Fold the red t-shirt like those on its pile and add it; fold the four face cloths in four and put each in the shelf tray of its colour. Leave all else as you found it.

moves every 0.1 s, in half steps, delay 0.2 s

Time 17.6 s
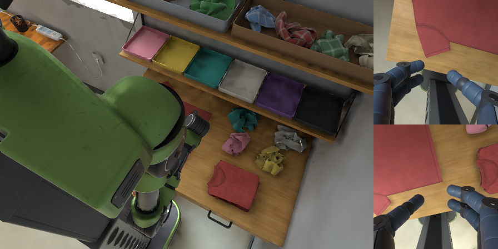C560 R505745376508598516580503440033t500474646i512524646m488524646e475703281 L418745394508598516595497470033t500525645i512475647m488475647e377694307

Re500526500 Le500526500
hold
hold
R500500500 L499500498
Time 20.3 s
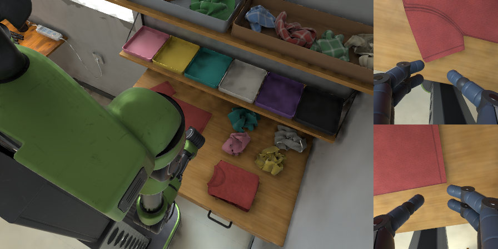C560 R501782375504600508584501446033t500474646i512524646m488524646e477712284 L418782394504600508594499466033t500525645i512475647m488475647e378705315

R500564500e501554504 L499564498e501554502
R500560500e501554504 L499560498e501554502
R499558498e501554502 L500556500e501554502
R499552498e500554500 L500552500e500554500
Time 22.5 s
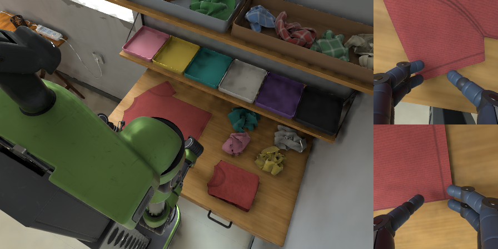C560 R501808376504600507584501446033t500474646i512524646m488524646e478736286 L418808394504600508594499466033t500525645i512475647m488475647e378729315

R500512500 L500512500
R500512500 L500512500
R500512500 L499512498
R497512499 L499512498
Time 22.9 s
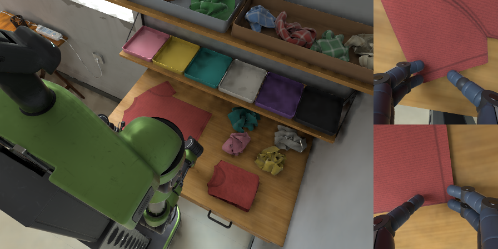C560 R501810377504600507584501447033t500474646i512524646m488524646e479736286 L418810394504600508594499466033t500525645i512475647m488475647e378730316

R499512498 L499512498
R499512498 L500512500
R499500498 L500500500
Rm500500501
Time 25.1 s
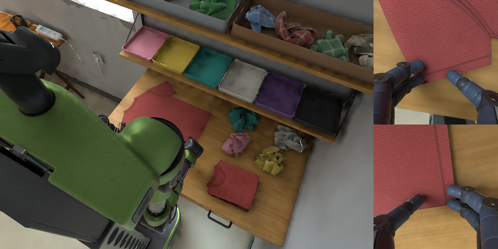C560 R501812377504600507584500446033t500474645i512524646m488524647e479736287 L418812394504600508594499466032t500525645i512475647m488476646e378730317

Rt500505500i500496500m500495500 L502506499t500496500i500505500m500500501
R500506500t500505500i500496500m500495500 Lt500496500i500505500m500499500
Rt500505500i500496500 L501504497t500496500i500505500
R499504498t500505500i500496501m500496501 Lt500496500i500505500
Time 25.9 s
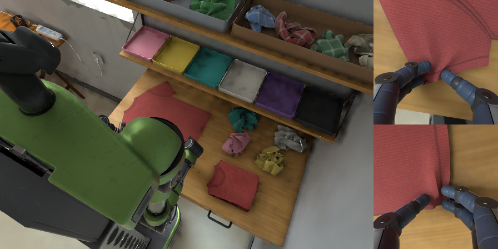C560 R501812377504600507584501447014t500484646i512516647m488515646e479736287 L418812394504600508594499466018t500516645i512486647m488477646e378730317

Rt500506500i500495500m500495500 Lt500495500i500506500
Ri500495500m500496500 L499506498t500495500i500506499
Rt500506500i500495500m500496500 Lt500495500i500507499
Rt500506500i500495500m500496501 Lt500495500i500507500
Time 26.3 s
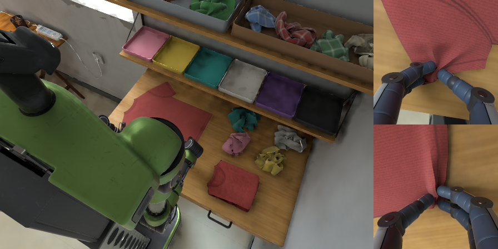C560 R501812377504600507584501447003t500490646i512510647m488509646e479736287 L418812394504600508594499466009t500511646i512492647m488477646e378730317

Rt500501499i500494499m500495500 Lt500494500i500505500
Ri500493499m500494500 Lt500494499
Ri500492499m500498499 Lt500493496i500508496m500504499
Rt500516493i500490495m500491495 Lt500482489i500517491m500515496
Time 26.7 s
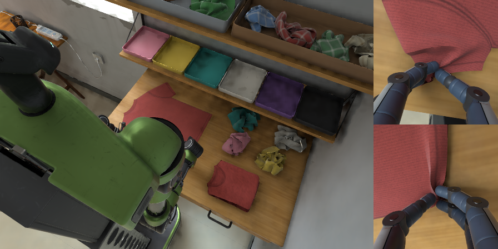C560 R501811377504600508584501447000t500492647i512508648m488507647e479736287 L418812394504600508594499466003t500507646i512496648m488477646e378730317

Rt500527486i500483490m500483491 Lt500473482i500525485m500523492
Rt500535478i500477485m500477486 Lt500473481i500526484m500523491
Rt500533479 Lt500479486m500515494
Rm500477487 Li500523486
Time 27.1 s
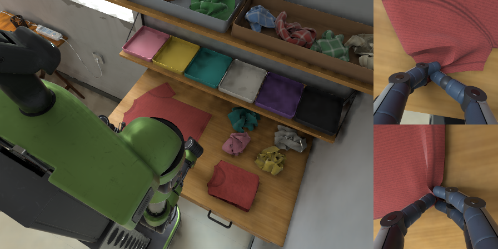C560 R501812377504600507584501446000t500492646i512505647m488505646e479736287 L418812394504600508594499466000t500497641i512499646m488486644e378730317

Lt500483488
L500500500i500517490
hold
hold
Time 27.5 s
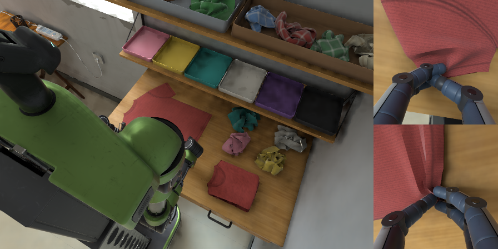C560 R501812377504600508584501447000t500493645i512505646m488504646e479736287 L418812394504600508594499466000t500493639i512506643m488490642e378730317

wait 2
R500502500 L501492502
R500498500 L502482506
R503490501 L504470509
R503484503 L508460514m500512495
R505480507 L509454518502498499500
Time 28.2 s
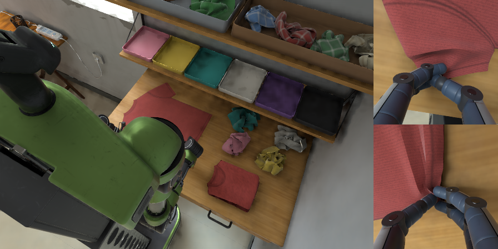C560 R501811377504600507584501446000t500494645i512505647m488504646e479736287 L418811395504600508594499466000t500493639i512506643m488490643e378730317

R503480507502500499500 L510452520
R504480509 L511454522
R504480509 L511454524502500499500t500485489i500512491
R505480509 L513456527
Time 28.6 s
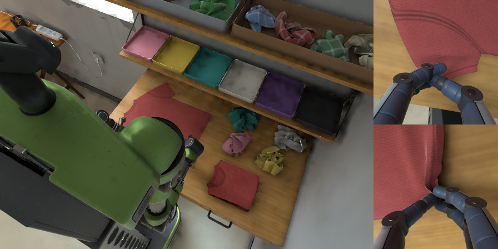C560 R501808378504600508584501447000t500494645i512505647m488504646e479736287 L420803398504600509594499467000t500493639i512507643m488490643e378730318

R506482510 L515458528
R506482510 L516460530502500499500
R507482512 L516462530t500486489
R507482512 L517464534
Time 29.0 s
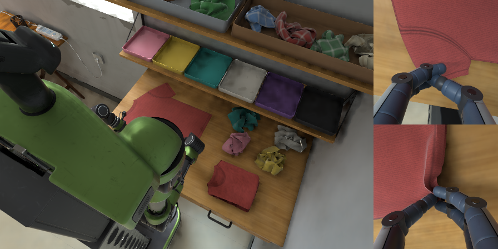C560 R502805380504600508585501447000t500494645i512505647m488504646e479737288 L422796403504599509594499467000t500493639i512506642m488490643e378732321

R507484512 L518466536502500499500
R507486512 L518468536t500486490
R508486514 L519470538
R508488516 L521472539502500499500
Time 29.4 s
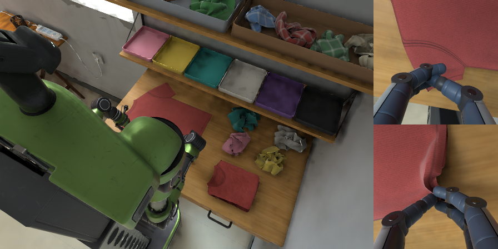C560 R503802382504600508584501447000t500494645i512505647m488504646e480737290 L425790409505599510594499467000t500492638i512506642m488491643e379733326

R508488516 L521476539
R505492513 L518480536
R503494507 L515486527501500497500
R501496504 L508492514
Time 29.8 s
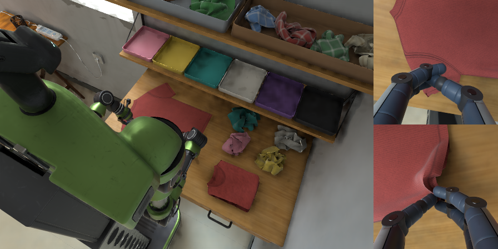C560 R505800385504600508584501446000t500494645i512505647m488504646e481737292 L429785415505599511594499467000t500492638i512506642m488491643e381735333

hold
L500498500
hold
hold
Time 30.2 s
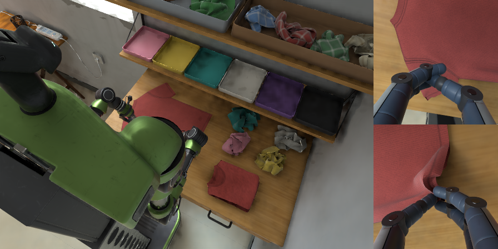C560 R505800386504600508584501446000t500494645i512505647m488504646e482737294 L430784418506599511594498467000t500492638i512506642m488491643e382736337

hold
L497504486498500501500t500487490i500512492m500511495
L493510471t500500498i500500498m500503499
L491522450495498504500t500521505i500479503m500490502
L488532436493498505500t500534507i500472504m500481504
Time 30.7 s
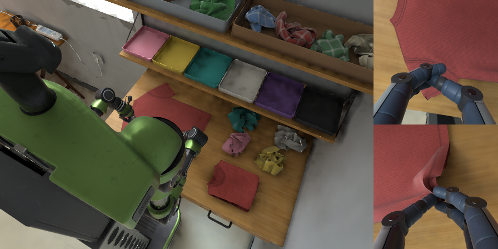C560 R505800386504600508584501446000t500494645i512505647m488504646e482737294 L430784418506599511594498467000t500492638i512505642m488491643e382736336

L485542429491498505500m500482504
L483550429490498506500t500527506
L484556436489498504500t500512502i500485502
L484562442489498504500t500506500
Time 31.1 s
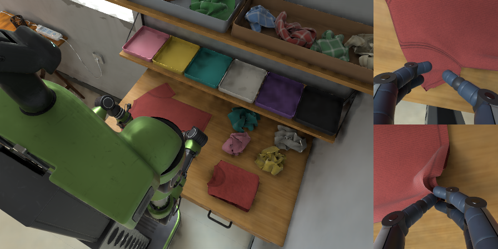C560 R505800386504600508584501446000t500494645i512505647m488504646e482737294 L428790407503600507595499468027t500522645i512482646m488474646e379734330

L482566449493498503500
L482568458494498502500t500501500
L485562467
L489550478
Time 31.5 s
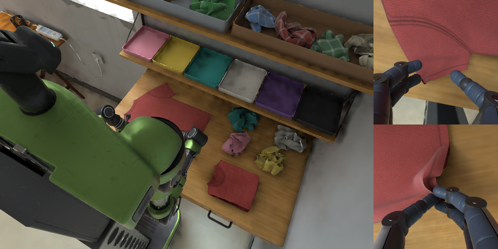C560 R505800386504600508584501446000t500494645i512505647m488504646e482737294 L425801398500600501595500469041t500530645i512472647m488472647e376732324

L493530488
L495514493
hold
hold
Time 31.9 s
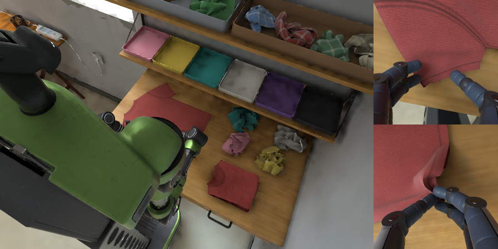C560 R505800386504600508584501447000t500494645i512505647m488504646e482737294 L423809394500600500595500470042t500530646i512472647m488472647e375732322

hold
L499500498
L499504498
L499508498
L500510500
L502510499
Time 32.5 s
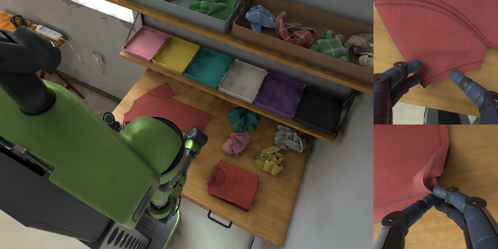C560 R505800386504600508584501446000t500494645i512505647m488504646e482737294 L423809394500600500595500470042t500530646i512472647m488472647e375731322

L501510497
L501512497501500502500
L499510498
L499510498
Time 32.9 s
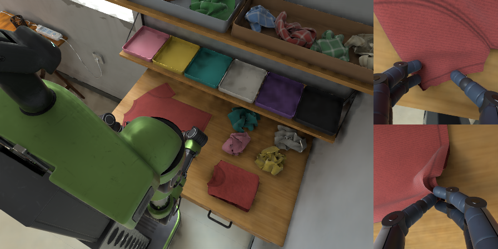C560 R505800386504600508584501446000t500494645i512505647m488504646e482737294 L424811394500600500595500470042t500530646i512472647m488472647e375732322

L499500498m500499500
hold
Li500499500
hold
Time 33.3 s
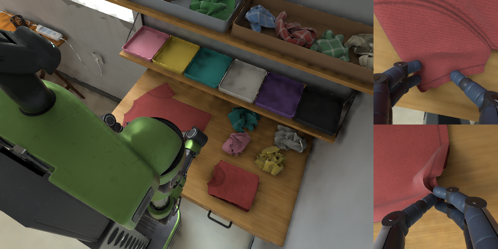C560 R505800386504600508584501446000t500494645i512505647m488504646e482737294 L424812394499600501595501470041t500530646i512472647m488472647e375732322

hold
Li500499500
hold
Li500499500
L498502501
hold
L497504499
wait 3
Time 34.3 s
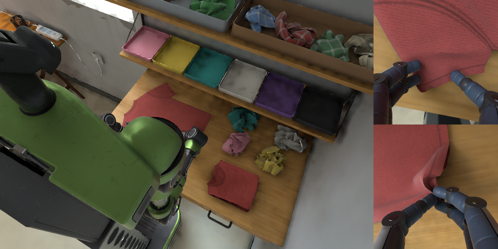C560 R505800386504600508584501446000t500494645i512505646m488504646e482737294 L424812394500600501595501470042t500530646i512471646m488471647e375732322

Lt500495500i500504501m500505500
Li500504500
Lt500495500i500505500m500505500
Lt500495500i500505500m500505500
Lt500495500i500505500m500505500
Lt500495500i500505500m500505500
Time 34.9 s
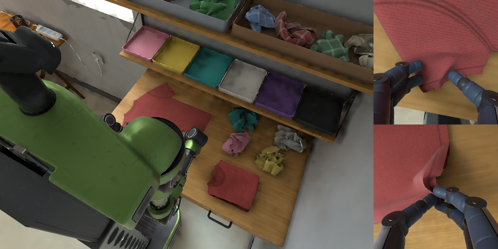C560 R505800386504600508584501447000t500494645i512505646m488504646e482737294 L423812394500600501595501470034t500526646i512474647m488475647e375732322

Lt500495500i500505500m500505500
Lt500495500i500505500m500505500
Lt500495500i500505500m500505500
Lt500495500i500505500m500505500
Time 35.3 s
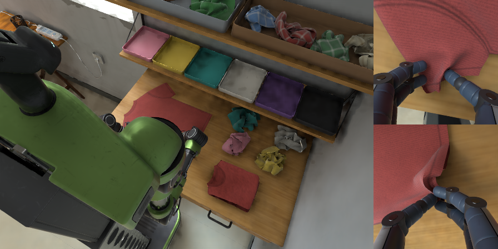C560 R505800386504600508584501447000t500494645i512505646m488504646e482737294 L423812394500600501595501470024t500521645i512480646m488481647e375732322

Lt500495500i500505500m500505500
Lt500495500i500505500m500505500
Lt500495500i500505500m500505500
Lt500495500i500505500m500505500
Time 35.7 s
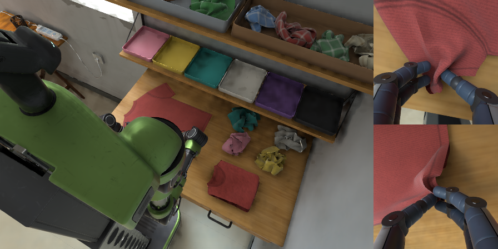C560 R505800386504600508584501447000t500494645i512505646m488504646e482737294 L423812394500600501595501470013t500516645i512485646m488486647e375732322

Lt500495500i500505500m500505500
Lt500495500i500505500m500506500
Lt500497500i500505500m500506500
Lt500500499i500505500m500506500
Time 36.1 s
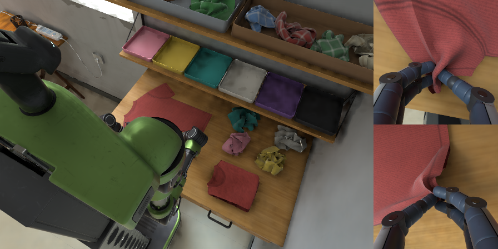C560 R505800386504600508584501446000t500494645i512505646m488504646e482737294 L423812394500600501595501470003t500511646i512491647m488491647e375732322

Lt500500499i500506499m500505499
Li500507499m500502499
Lt500492497i500506497m500507497
Lt500480490i500514492m500516492
Lt500470483i500521487m500524487
Lt500469481i500524486m500525485
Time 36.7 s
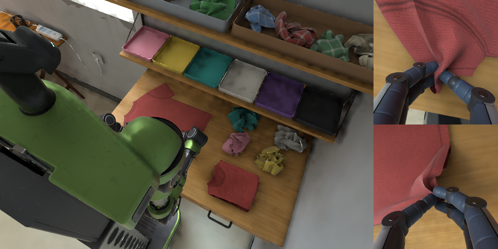C560 R505800386504600508584501447000t500494645i512505646m488504646e482737294 L423812394499600501595501470000t500512646i512495647m488495647e375732322

Li500523487
Lm500524486
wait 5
R500496500 L503492501
R503492501498498501500 L503482503
R503488503496498501500 L506464510499500498500
R506486504494498502500 L508452516501502497500
R503490503 L510446520
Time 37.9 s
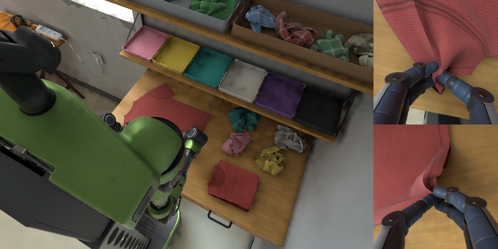C560 R505799386504600508585501447000t500494645i512505646m488504646e482737294 L424811394499600501595501470000t500510644i512496646m488497646e375732322

R503494501496498501500 L512446521
L512448525502500499500
L513448529502502499500
R499498498 L514450531501502497500
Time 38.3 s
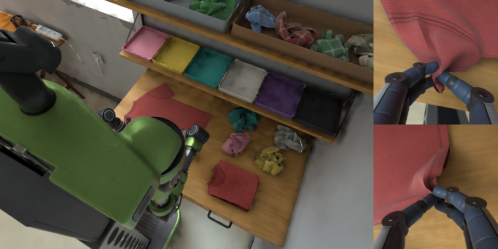C560 R506798386503600505585500448000t500494645i512505646m488504646e483738296 L425803397500600501595500469000t500510644i512496646m488497646e375732323

L515452533501502497500
L516454537
L515456539502502499500
L517460543504502499500
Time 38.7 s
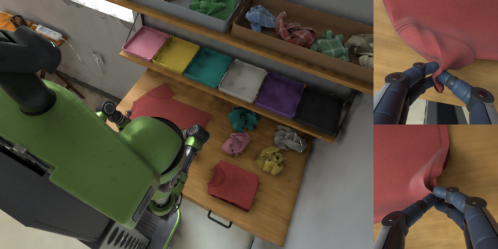C560 R506798386503600505585500448000t500494645i512505646m488504646e483738297 L428794402501600502595499468000t500510644i512496646m488497646e377734327

L517464545
L520470546
R500498500 L521472548502502499500
R502496506 L521478550504502499500
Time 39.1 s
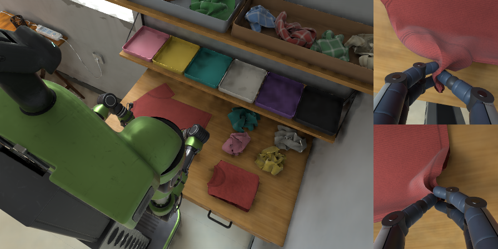C560 R506798386503600505585500448000t500494645i512505646m488504646e483738296 L431787410502600504594499467000t500510644i512496646m488497646e380736334

R507494512 L522480552
R510494520498500501500 L523486553
R513494523 L525490555504502499500
R514496525498498501500 L525496555
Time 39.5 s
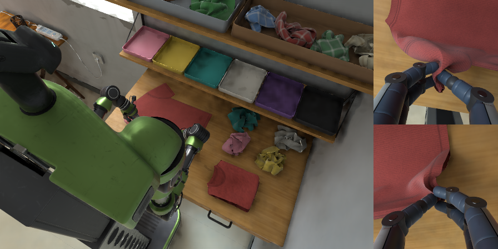C560 R507797387503600505585500448000t500494645i512505646m488504646e484738297 L434783418503600505594499466000t500510644i512496646m488497646e383737342

R513500523 L523502553504502499500
R513502523 L522506552
R511504524498498501500 L522510552504502499500
R511504522 L522516552
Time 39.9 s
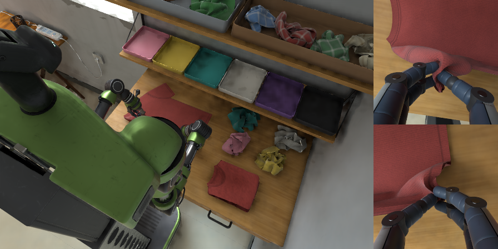C560 R509797392502600504586500449000t500494645i512505646m488504646e486738302 L439782428503600506594499465000t500510644i512496646m488497646e387738352

R511508522 L521522550504502499500
R510510520 L520528546
R512512519498500501500 L519530544504502499500
R510514515 L518534542
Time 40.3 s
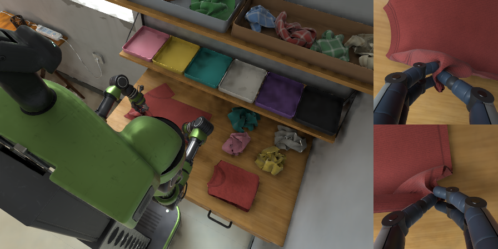C560 R511798396502600503586500449000t500494645i512505646m488504646e488738307 L443785437504600508593499464000t500510644i512496646m488497646e391738360

R510516515 L518536540504502499500
R508518514500498500500 L517540538
R508518514500498500500 L516542535503502497500
R508520514 L514546531503502497500
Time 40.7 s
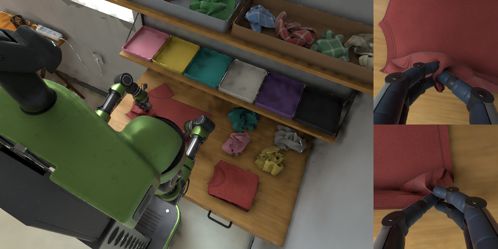C560 R513800399501600502586500449000t500494645i512505646m488504646e490737311 L446791445504600509593499464000t500510644i512496646m488497646e393737366

R507522512498500501500 L513548527
R506524510 L509552524504502499500
R505522509498498501500 L509552522
R504520505 L506546517504500499500
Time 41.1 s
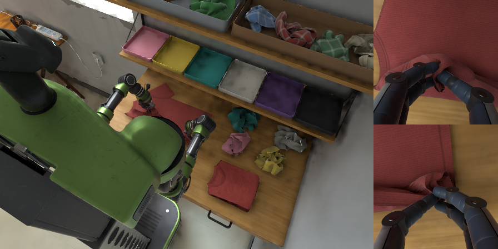C560 R514804402501600501587500450000t500494645i512505646m488504646e492737315 L449799451506599510593498463000t500510644i512496646m488497646e396736372

R503514503 L505534513504500499500
R501508502 L502520506
hold
hold
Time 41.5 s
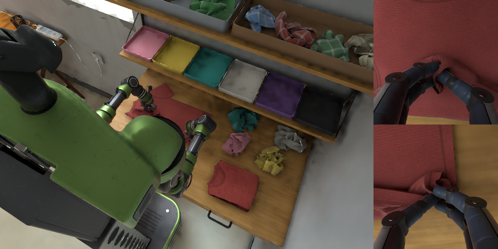C560 R515808403500600500587500451000t500494645i512505646m488504646e493736317 L450807454506599511593498462000t500510644i512496646m488497646e397734376

hold
R499496496498500501500 L496490495498500501500
R498492494 L494482490
R496486489497500503500 L490468485495500504500
